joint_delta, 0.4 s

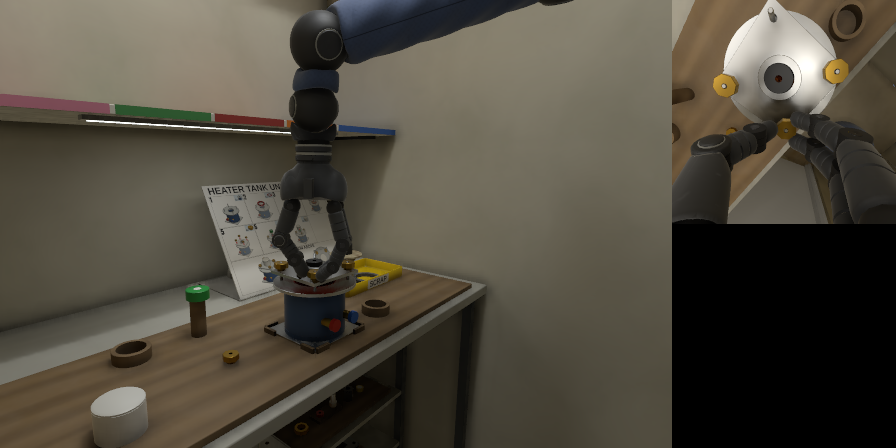R joints 109 27 -121 93 -67 16 -60, 835 -153 155, 0 1 -100, -82 -57 -1, 14, tips 0 -19 176, 15 17 178, -15 17 178. Torso joints 725. Base. Camera 369 310 344, 66 -73 -17, -74 -67 1

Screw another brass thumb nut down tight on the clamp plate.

R480510537497469481913487t500510496i500492498m500492497 T499
